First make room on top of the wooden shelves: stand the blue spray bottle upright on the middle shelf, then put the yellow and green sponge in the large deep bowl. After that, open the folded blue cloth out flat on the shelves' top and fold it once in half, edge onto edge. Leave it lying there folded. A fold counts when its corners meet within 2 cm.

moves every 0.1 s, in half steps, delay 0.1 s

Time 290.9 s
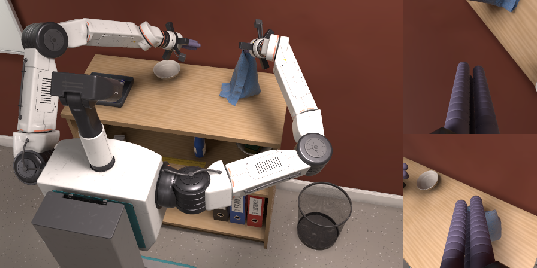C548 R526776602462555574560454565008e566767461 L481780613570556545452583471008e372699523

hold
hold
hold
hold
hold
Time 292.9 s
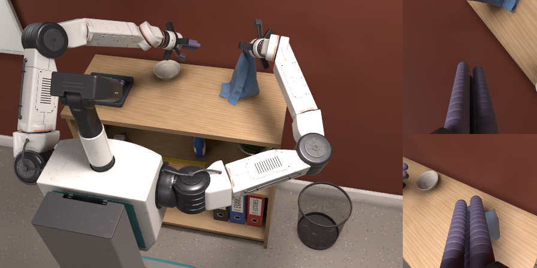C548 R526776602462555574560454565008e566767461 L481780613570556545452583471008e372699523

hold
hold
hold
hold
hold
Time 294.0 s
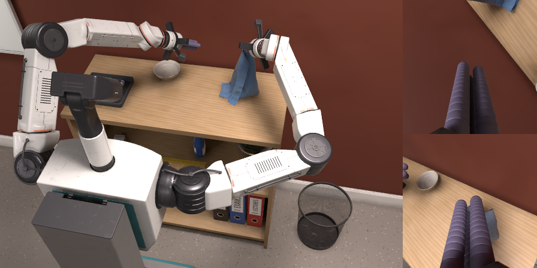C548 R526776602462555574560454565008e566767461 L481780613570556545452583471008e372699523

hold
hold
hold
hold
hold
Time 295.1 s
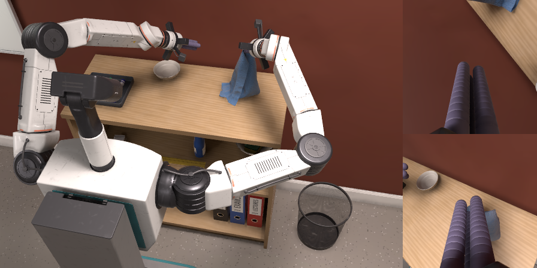C548 R526776602462555574560454565008e566767461 L481780613570556545452583471008e372699523

hold
hold
hold
hold
hold
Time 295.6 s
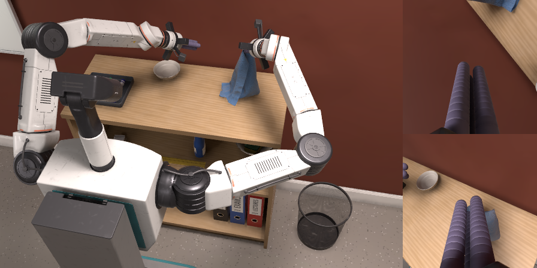C548 R526776602462555574560454565008e566767461 L481780613570556545452583471008e372699523

hold
hold
hold
hold
hold
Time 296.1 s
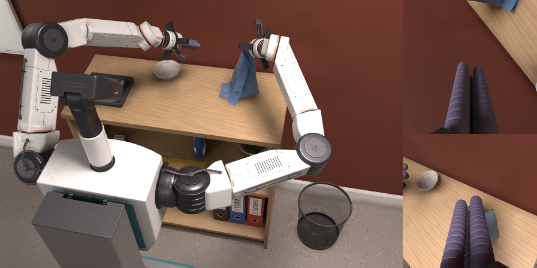C548 R526776602462555574560454565008e566767461 L481780613570556545452583471008e372699523

hold
hold
hold
hold
hold
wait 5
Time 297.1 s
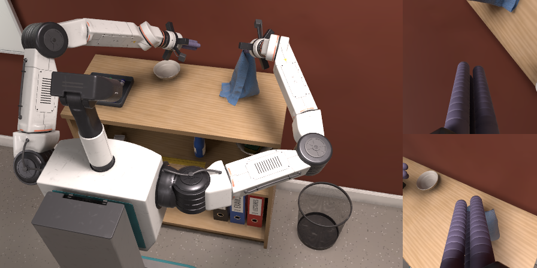C548 R526776602462555574560454565008e566767461 L481780613570556545452583471008e372699523

hold
hold
hold
hold
hold
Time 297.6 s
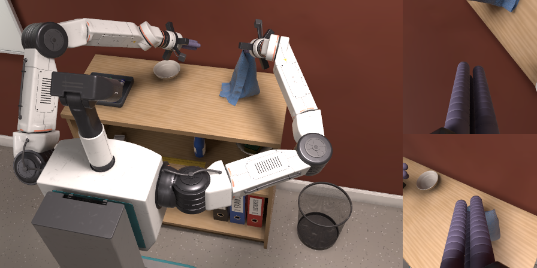C548 R526776602462555574560454565008e566767461 L481780613570556545452583471008e372699523

hold
hold
hold
hold
hold
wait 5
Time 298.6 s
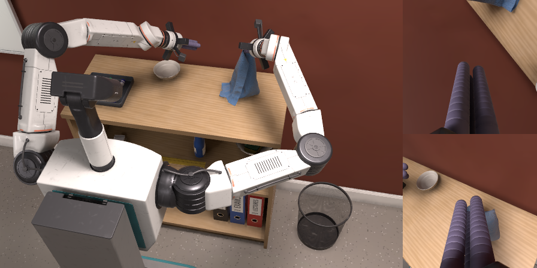C548 R526776602462555574560454565008e566767461 L481780613570556545452583471008e372699523

hold
hold
hold
hold
hold
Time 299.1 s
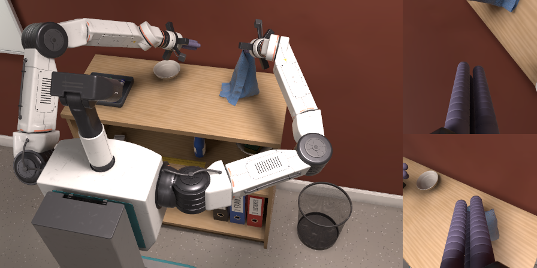C548 R526776602462555574560454565008e566767461 L481780613570556545452583471008e372699523

hold
hold
hold
hold
hold
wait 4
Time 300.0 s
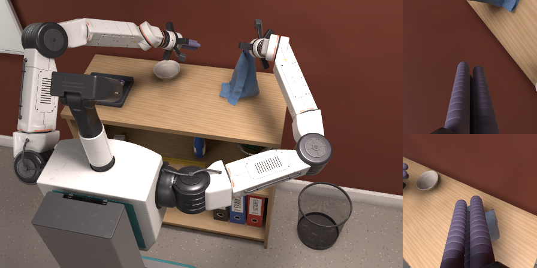C548 R526776602462555574560454565008e566767461 L481780613570556545452583471008e372699523

hold
hold
hold
hold
R504502497498500500500
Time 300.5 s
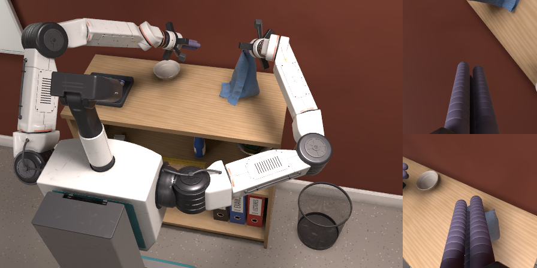C548 R526776602462555574560454565008e566767461 L481780613570556545452583471008e372699523

R512508498496500501500
R522518495492500502500
R530526496490500502500
R536528495488500502500
R538530494488500502500
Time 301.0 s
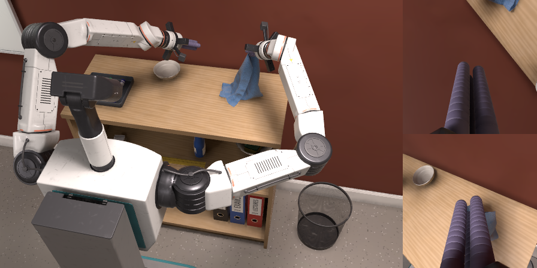C548 R532782602461559570561459568008e566767461 L481780613570556545452583471008e372699523

R535532493488500502500
R531536491486500503500
R526540488486500503500
R524542487486500503500
R521544485484500503500
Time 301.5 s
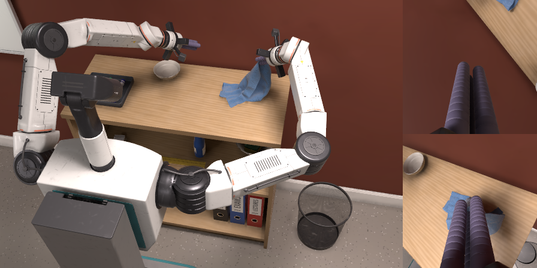C548 R542792600458566563562470573008e565768463 L481780613570556545452583471008e372699523

R519544486484500503500
R518542486486500501500
R518540486486500501500
R512530489490500502500
R507516492494500501500
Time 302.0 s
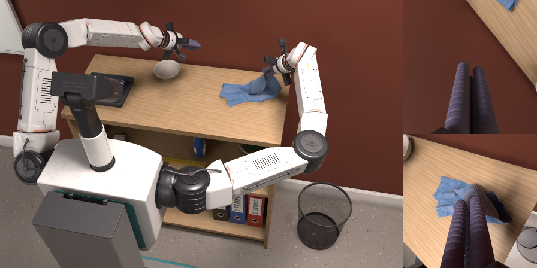C548 R548805597457573553562482576008e565769465 L481780613570556545452583471008e372699523

R503506495
hold
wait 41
L498498498
L504500497497498496500
L511502496494492491500
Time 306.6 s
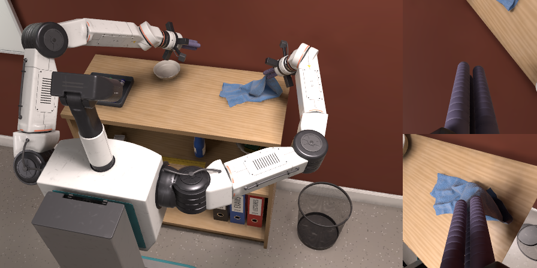C548 R549806596456574552562483576008e564769466 L481780613570556545452583471008e372699523

L519504494489488488500
L527506492485484485500
L533508491479480480500
L536512488474476475500
L538516488470472474500
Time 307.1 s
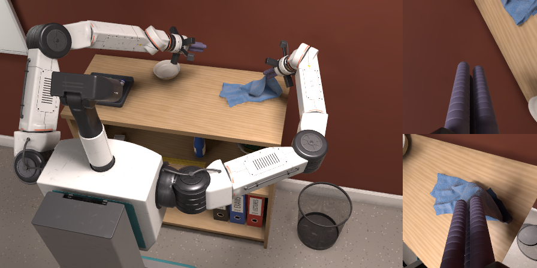C548 R549806596456574552562483576008e564769466 L488782612571553547467583455008e374703527

L538518486466468473500
L535522482461464469500
L533526481459460470500
L528530478455460471500
L525532474451458472500e514550528
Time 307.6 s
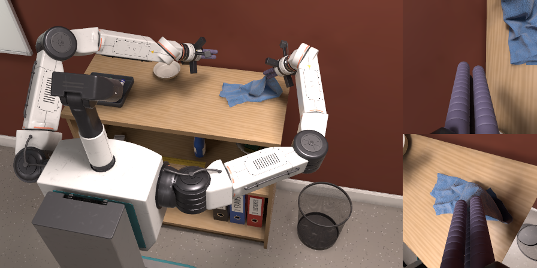C548 R549806596456574552562483576008e564769466 L499788608569551552509565424008e375714535

L520536471450458474500e512554528
L513538467450458476500e512552526
L509538463449460480500e509550523
L504538462450462484500e508552521
L502536461452464486500e508550519
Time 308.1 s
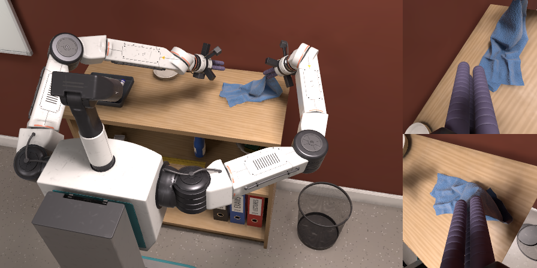C548 R549806596456574552562483576008e564769466 L505799600561560551553517417008e377726542

L498532460457466489500e508546517
L496530460460470492500e507544515
L496526462464474493500e507542513
L497518466471478496500e506536509
L496514470475484497500e508528507
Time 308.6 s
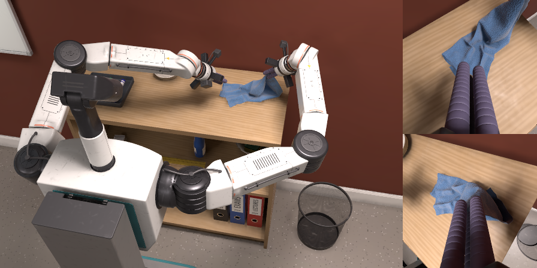C548 R549806596456574552562483576008e564769466 L506808590553574542576479439008e377738546

L495510478481488498500e505522505
L497504486487492499500e505516503
Le507514503
L497498496
hold
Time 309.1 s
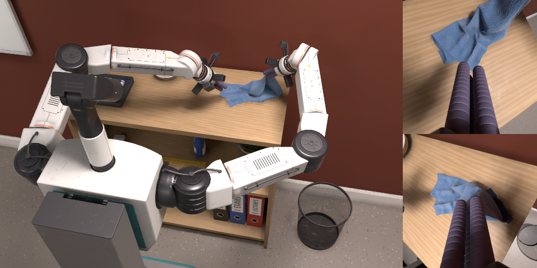C548 R549806596456574552562483576008e564769466 L505811585551579535582469451008e377742547

hold
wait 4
L505508497500500500504
L514520497500498500508
L522534499
L527544500500500500510
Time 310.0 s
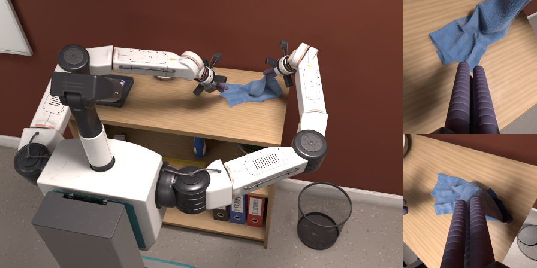C548 R549806596457574552562483576008e564769466 L507814585550579535582469452009e379743547

L529548500502500500503e538542498
L528546498502500498495
L522540497
L514532499
L506524499
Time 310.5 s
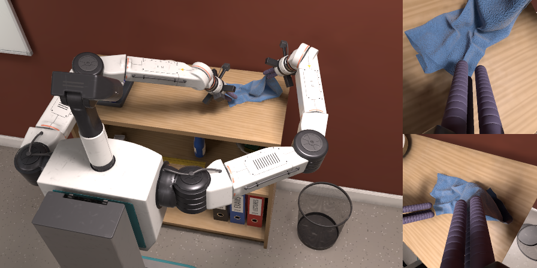C548 R549807596456574552562483576008e564769466 L515827585550579535582469452014e389751546

L499520496
L496512499
R496498499 L496506499
R493500497498500500500 L491502494
R489502494 L481502488
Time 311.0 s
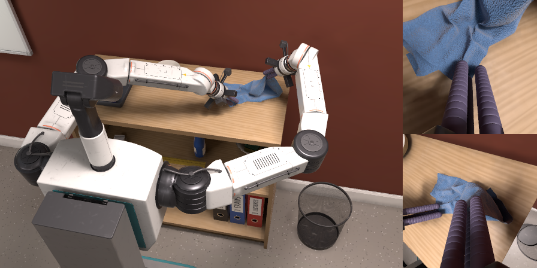C548 R549806596456574552562483576008e564769466 L516832585551579535582469452014e390754546

R482502492498500500500 L472502483e479500507
R479504488496500501500 L466502476e473500508
R479506488494500501500 L462502475e475496507
R477506488495500503500 L462502475e473492506
R477506488496500503500 L462502475e475494505
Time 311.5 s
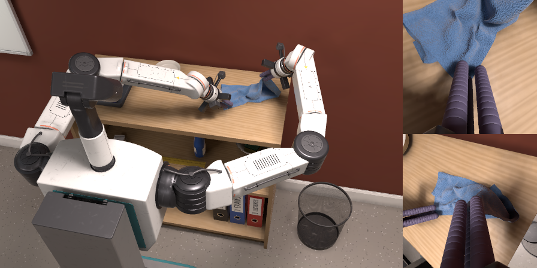C548 R544808594456575549562487577008e565769465 L509832581551578536582469452014e383751548

R479506490496500501500 L464502475e475496505
R482502492 L464502475
R486500493498498500500 L462502475
R491500496 L469502480
L477502487
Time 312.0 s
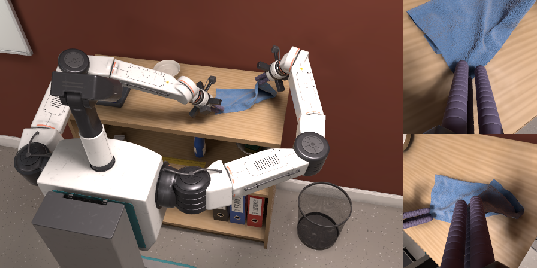C548 R540810592455576546562490577008e565769464 L500832574551578536582469451014e375748549

L486502491
hold
hold
hold
hold
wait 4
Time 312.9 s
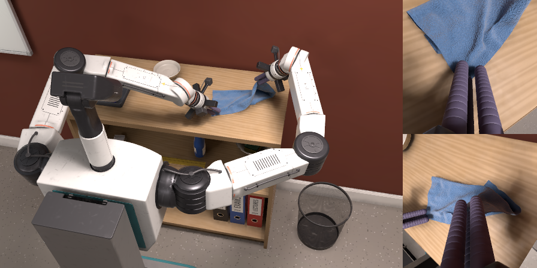C548 R540810592454576546562490578008e565770464 L497832573551579535582469452014e373747549

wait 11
L498498498
L498496498498500502503
L498494500497498505500
L498492500494498509510
L500496500487498517500
L502502502483498524506e549506492
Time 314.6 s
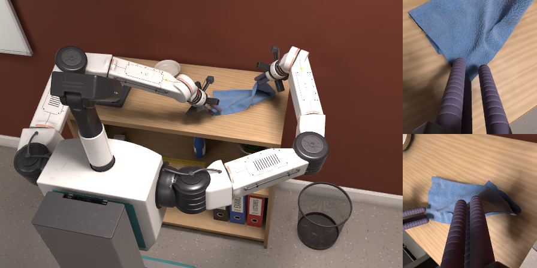C548 R540810592454576546562490578008e565770464 L497831573546583533584472454024e375745548

L503504504481496526500
L501504504481496526507
L501502504481496526500
L500504502479496527507
L502504502481498526500
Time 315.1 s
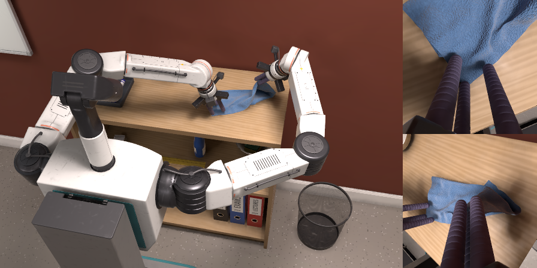C548 R540810592454576546562490578008e565770464 L499833575522596517591486461042e389746545

L502504500481498526505
L500500500483496524500
L500502500486496521500
L498504500492498512500
L498506498499500504500
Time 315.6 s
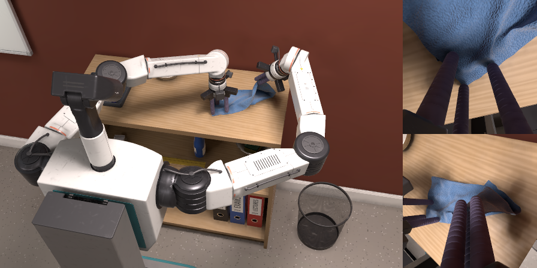C548 R540810592454576546562490578008e565769464 L500834575500600500593500464049e408753538

L494504499
L495504497500500500497
L498504498
L498504498500500500490
hold
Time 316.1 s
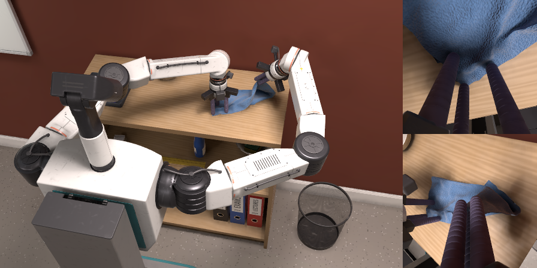C548 R540810592454576546562490578008e565769464 L500835575499600500593501464041e410755537

L497504496500502500490
hold
L497504496500502500493
hold
L497504496498502500492
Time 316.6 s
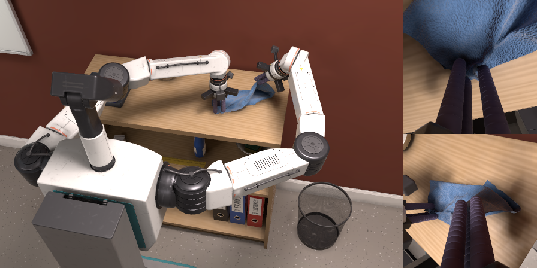C548 R540810592454576546562490578008e565770464 L500835576499600500593501463023e410755537

hold
L497504496500500500494
hold
L497504496500500500497
L497502496
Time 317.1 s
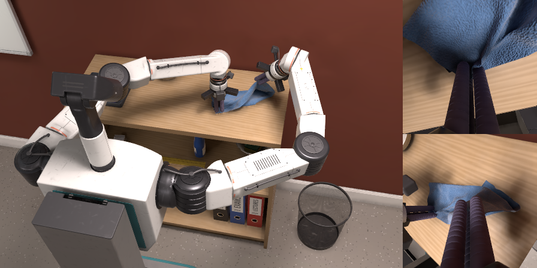C548 R540810592454576546562490578008e565770464 L500835576499600500593501463009e411755536

L497500496500498498495
L497500496500496498500
L497498496
R495494497 L494486501502498500500
R495492497502502500500 L491472506504500499500
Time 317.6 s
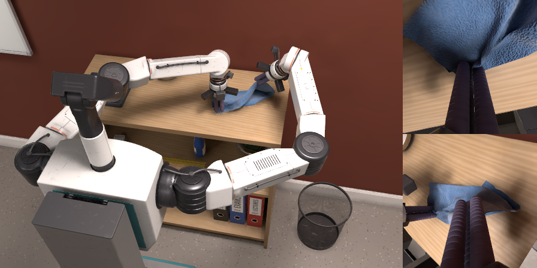C548 R540810592454576546562490578008e565770464 L500834575499600500593501464009e410755537

R495490497504502499500 L488456511508500498500e491484504
R493488495504500497500 L486444513510500498500
R491486496505500497500 L485440517510500498500
R493486495506500499500 L485440517510500498500
R493486495506500499500 L485440517510500498500
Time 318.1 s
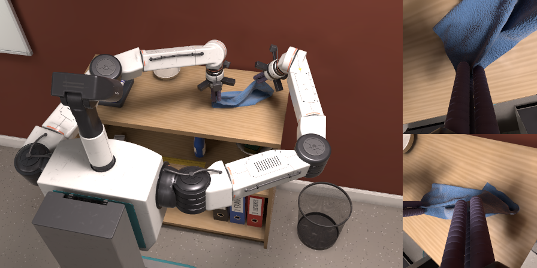C548 R538808591456575549563486577008e566769462 L497821580501600508593502464009e405747538

R490482500508500498500 L486440519510500498500
R487472505510500498500 L483440526513500495500e482476504
R483462508514500497500 L480440533515500495500
R482456512517500494500 L480442533516500497500
R482454512518500496500 L483442534518500496500
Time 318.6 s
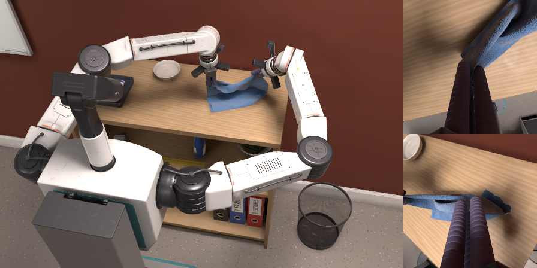C548 R536801593457571557562477575008e567769459 L493805587504598520593503465009e398737539

R482452512518500496500 L483440534520500496500
R482452514518500496500e498508502 L481440535518500496500
R482452514516500497500 L483442536515500495500
R485454515514500497500 L487446535515500495500e492492502
R487454517512500498500 L491448537514500497500
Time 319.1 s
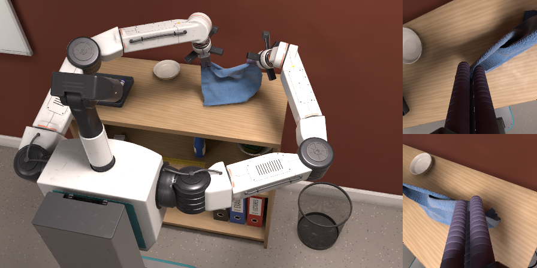C548 R532788597460562567561464570008e567769458 L489789598508593536594506465008e392727538

R491454516512500498500 L493450536512500498500
R493454516509500496500 L495448536512500498500
R493454516509502496500 L495448536514500497500
R492452518510502498500 L493450536512500498500
R491454516510500498500 L493452534511500496500
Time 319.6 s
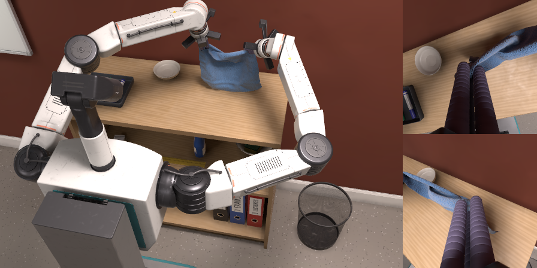C548 R530776602462557573560455566008e566766461 L488775608509588546594508466008e392724536

R493464514508500498500 L494460528509500496500
R494474509 L494470520508500498500
R496486503502500500500 L498484509
R498494498
hold
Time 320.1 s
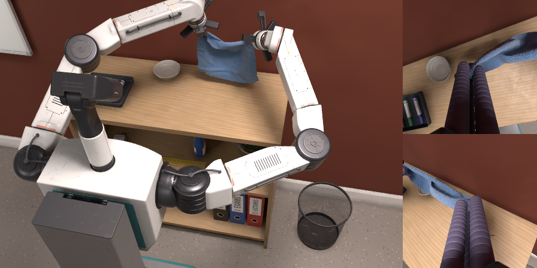C548 R529769605462553576560452564008e565765464 L487768614511585551594508467008e393722535

hold
hold
hold
L495498497
R495498497 L495498495
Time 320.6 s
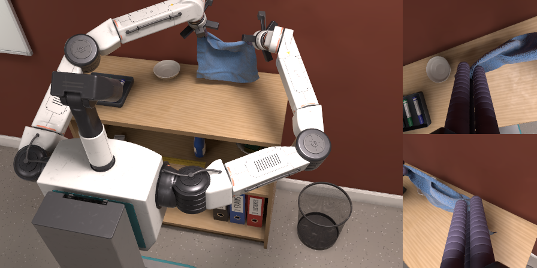C548 R529769605462553576560452564008e565765464 L487768614511585551594508467008e393722535

hold
hold
hold
hold
hold
